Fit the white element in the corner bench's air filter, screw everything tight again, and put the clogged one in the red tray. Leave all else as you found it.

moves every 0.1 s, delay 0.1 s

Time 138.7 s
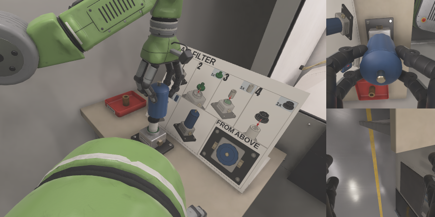C535 R512583272527594522573466559126t518426647i518574647m482574647r482426647e437547213 L501561357500600500425500434036t519526646i518475645m482474646r482526645e437527324

L495503506500476500500
L497503503501482500500
L498503500501489500500
L499501499500495500500
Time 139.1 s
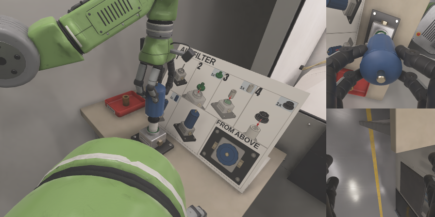C535 R512583272527594522573466559126t518426647i518574647m482574647r482426647e437547213 L500563359500600500450500414036t519526646i518475645m482474646r482526645e436529325

Le497482499
hold
hold
L499503499500500501500
L500508500501500501500
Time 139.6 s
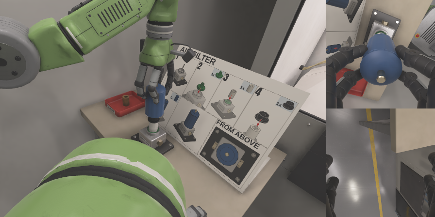C535 R512583272527594522573466559126t518426647i518574647m482574647r482426647e437547213 L500564359500600500452500412036t519526646i518475645m482474646r482526645e436529325

L500514500501500501500
L500517499
L499519499
L498519499
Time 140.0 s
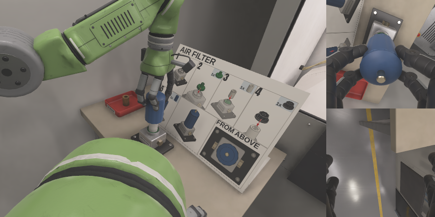C535 R512584272527594522573466559126t518426647i518574647m482574647r482426647e437547213 L500571359499600500452500412036t519526646i518475645m482474646r482526645e437533325

L498516499
L499514499
L499511500
L499509499
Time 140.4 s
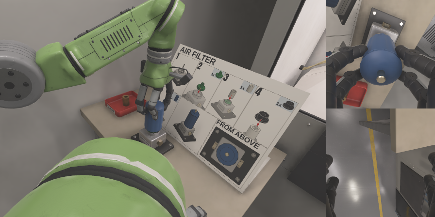C535 R512583272527594522573466559126t518426647i518574647m482574647r482426647e437547213 L500578359499600500452499412036t519526646i518475645m482474646r482526645e436539325

L499506499
L499504499
hold
L499499500
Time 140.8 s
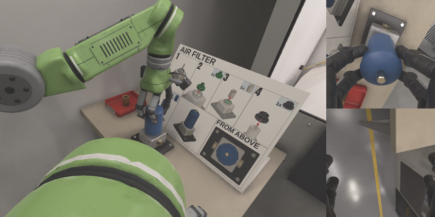C535 R512583272527594522573466559126t518426647i518574647m482574647r482426647e437547213 L500581359499600500452500412036t519526646i518475645m482474646r482526645e435541324

hold
hold
L499499500500505500500
L499499500500513500500
L499499500500524500500
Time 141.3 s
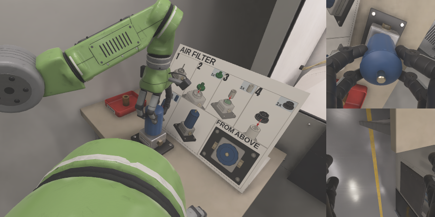C535 R512583272527594522573466559126t518426647i518574647m482574647r482426647e437547213 L500581359499600500450500413036t519526646i518475645m482474646r482526645e435541324

L499499500500534499500
L499500499500545499500
L499500499500554500500
L499500499500558500500
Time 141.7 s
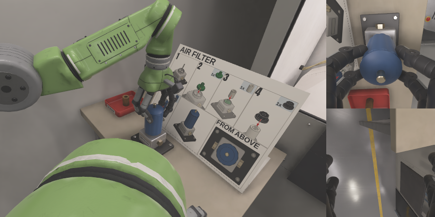C535 R512583272527594522573466559126t518426647i518574647m482574647r482426647e437547213 L500581359500600500416500446036t519526645i518475645m482474646r482526645e434540324

L499500500500558500500
L499499500500558500500
L499499499500558500500
L499500499500558500500
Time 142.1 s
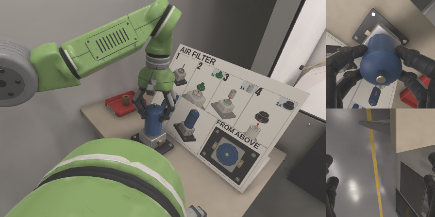C535 R512583272527594522573466559126t518426647i518574647m482574647r482426647e437547213 L500581359500600500404500528036t519526645i518475645m482474646r482526645e434537324

L499500500500559500500
L499499500500559500500
L499499500500558500500
L499500500500558500500
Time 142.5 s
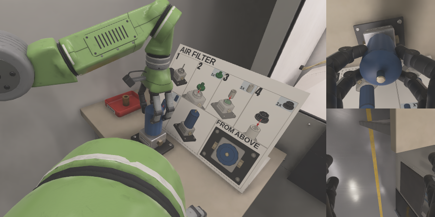C535 R512583272527594522573466559126t518426647i518574647m482574647r482426647e437547213 L500581359500600500458500591036t519526645i518475645m482474646r482526645e433534323

L499499500500558500500
L499499500500559500500
L499500500500558499500
L499499500500558499500
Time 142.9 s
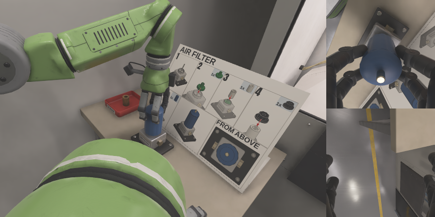C535 R512583272527594522573466559126t518426647i518574647m482574647r482426647e437547213 L500581359500600500540500591036t519526645i518475645m482474646r482526645e433531323

L499499500500558500500
L499500500500558500500
L499499500500558500500
L499499500500559500500
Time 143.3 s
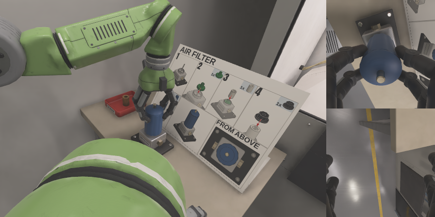C535 R512583272527594522573466559126t518426647i518574647m482574647r482426647e437547213 L500581359500600500595500530036t519526645i518475645m482474646r482526645e432527323

L499500500500558500500
L499500500500558500500
L499499500500558500500i501529489m501531488r501469487
L499499500500559500500
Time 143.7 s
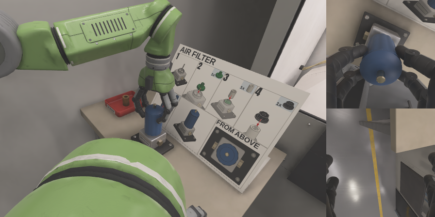C535 R512583272527594522573466559126t518426647i518574647m482574647r482426647e437547213 L500581359500600500585500448036t519526645i518475645m482474646r482526645e432524323

L499500500500557500500
L499500500500549500500
L499499500500538500500
L499499500500521500500
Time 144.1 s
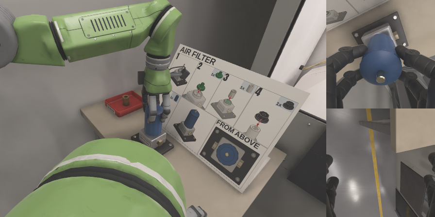C535 R512583272527594522573466559126t518426647i518574647m482574647r482426647e437547213 L500581359500600500522500402036t519526645i518475646m482474646r482526645e432520322

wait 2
L499499500500500500500
hold
L499500500t499483494i501523492m501524491r501476491
L499500500500499500500t500494498i500508498m500509498r500491498
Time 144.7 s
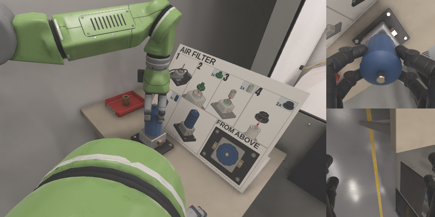C535 R512583272527594522573466559126t518426647i518574647m482574647r482426647e437547213 L500581359500600500503500400036t519526645i518475646m482474646r482526645e432520323

L499499500500498500500t500501500i500499500m500499500r500501500
L499499500500497500500t500501500i500499500m500499500r500501500
L499499499500496500500t500501500i500498500m500498500r500501500
L499499499500495500500t500502500i500498500m500498500r500501500
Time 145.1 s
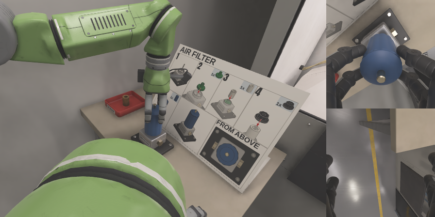C535 R512584272527594522573466559126t518426647i518574647m482574647r482426647e437547213 L500581359500600500507500400040t519529646i518473646m482472646r482528646e432520323

L499499499500491500500t500505500i500494500m500494500r500505500
L499499500500479500500t500507500i500492500m500493500r500507500
L499499500500465500500t499504501i500494501m500495501r500507501
L499499499500452500500r500503501
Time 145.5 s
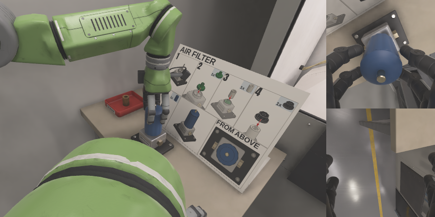C535 R512583272527594522573466559126t518426647i518574647m482574647r482426647e437547213 L500581359500600500529500404052t519534646i518467646m482466646r482533646e432520323

L499499499500445500500
L499499499500441500500
L499499499501440500500
L500499499501441500500
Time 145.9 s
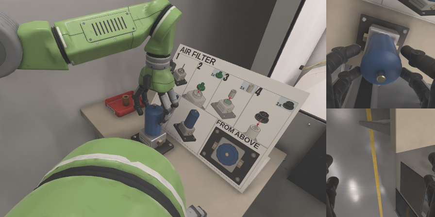C535 R512583272527594522573466559126t518426647i518574647m482574647r482426647e437547213 L500581359500600500589500455054t518535647i518465647m482465647r482535647e432524323

L499500499500440500500
L499500499500440500500
L499499500500440500500
L500499500500441500500
